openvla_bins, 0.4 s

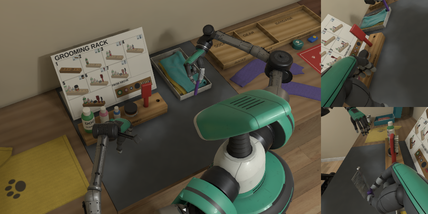R 157 -112 1538, 20 97 9, -95 22 -21, 1, tips 14 35 124, 16 58 124, 7 45 63, -10 43 56, -22 42 51. L -135 125 1328, -3 63 77, -29 73 -61, 75, tips 15 -2 124, 21 -92 126, 4 -92 126, -13 -92 122, -28 -94 107. Base. Camera 1272, 3 -63 -77

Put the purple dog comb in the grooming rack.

128 128 128 128 128 128 0 128 128 128 128 128 128 128 128 128 128 128 128 128 128 128 128 128 128 128 128 128 200 128 128 128 128 128 128 128 128 128 128 128 128 128 128 128 151 119 155
